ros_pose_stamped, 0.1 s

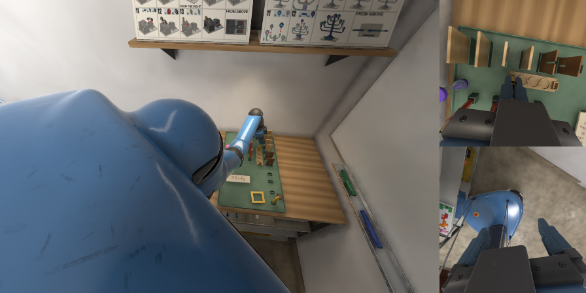R 227 -214 847, 0 0 -100, 0 -100 0, 94. L 626 487 874, 27 -21 -94, -61 -79 0, 7. Base. Head 60 50. Camera 69 67 1588, 32 56 -77, 87 -50 0
right_pose: {position: {x: 0.2272, y: -0.2143, z: 0.8465}, orientation: {x: 1.000, y: 0.000, z: -0.001, w: 0.000}}
right_gripper: {position: 0.0940}
left_pose: {position: {x: 0.6258, y: 0.4868, z: 0.8735}, orientation: {x: 0.932, y: -0.316, z: 0.166, w: 0.056}}
left_gripper: {position: 0.0073}
base: {forward: 0.0000, left: 0.0000, turn_left: 0.000}
head: {pan: 1.049, tilt: 0.872}

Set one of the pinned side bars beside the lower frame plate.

right_pose: {position: {x: 0.2274, y: -0.2143, z: 0.8464}, orientation: {x: 1.000, y: 0.000, z: -0.001, w: 0.000}}
left_pose: {position: {x: 0.6259, y: 0.4869, z: 0.8712}, orientation: {x: 0.932, y: -0.316, z: 0.166, w: 0.056}}
left_gripper: {position: 0.0213}
